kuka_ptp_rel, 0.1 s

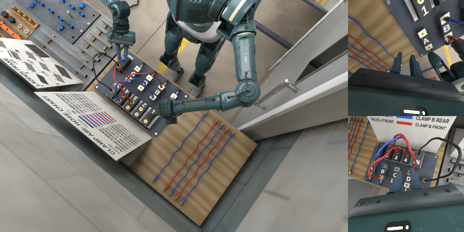R joints 85 54 -86 136 55 -71 61, 421 -113 240, 55 28 -79, 45 -89 0, 21. L joints 92 43 -101 90 97 -88 -1, 472 226 164, -16 3 -99, -73 -68 10, 21. Torso joints 486. Base. Camera 640 366 1208, -15 -12 -98, -62 79 0

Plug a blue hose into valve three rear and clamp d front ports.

R: PTP_REL {A1 0.85, A2 0.34, A3 0.79, A4 -0.52, A5 2.45, A6 0.74, A7 -2.66}
L: PTP_REL {A1 0.09, A2 -0.60, A3 -0.61, A4 -1.24, A5 0.24, A6 -1.73, A7 2.24}
